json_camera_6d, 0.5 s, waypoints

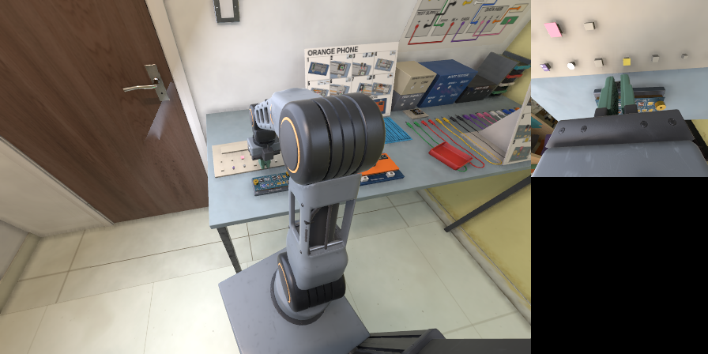R -5 -51 690, 0 63 78, 94 -26 21, 9. Base. Head -27 51. Camera 545, 0 -64 -77
{"arm": {"position": [-0.005, -0.051, 0.690], "rotation": [-0.332, -0.734, 0.592, 0.943, -0.256, 0.211], "gripper": 0.009}, "base": [0.000, 0.000, 0.000], "head": [-0.478, 0.882]}

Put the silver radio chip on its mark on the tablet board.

{"arm": {"position": [0.037, -0.009, 0.649], "rotation": [-0.992, -0.095, 0.079, 0.123, -0.769, 0.627], "gripper": 0.008}, "base": [0.000, 0.000, 0.000], "head": [-0.476, 0.880]}
